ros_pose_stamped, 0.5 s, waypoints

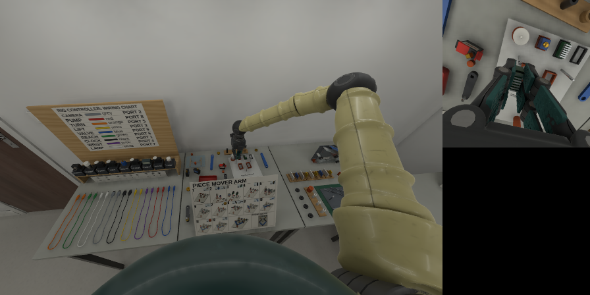R 788 -172 115, 0 0 -100, 11 -99 0, 13. Base. Head -5 45. Camera 131 -8 858, 70 -6 -71, -9 -100 0
pose: {position: {x: 0.7875, y: -0.1722, z: 0.1153}, orientation: {x: 0.999, y: 0.053, z: 0.000, w: 0.002}}
gripper: {position: 0.0131}
base: {forward: 0.0000, left: 0.0000, turn_left: 0.000}
head: {pan: -0.089, tilt: 0.786}

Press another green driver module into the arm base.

pose: {position: {x: 0.8468, y: -0.2846, z: 0.1011}, orientation: {x: 0.999, y: 0.047, z: 0.003, w: 0.000}}
gripper: {position: 0.0000}
